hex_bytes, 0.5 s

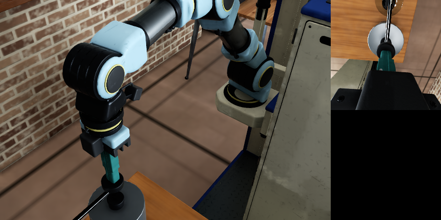R -102 527 401, 0 100 0, -77 0 63, 0. Camera 820, 0 67 75, 100 0 0

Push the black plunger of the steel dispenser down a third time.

7FF805941800800800FB7
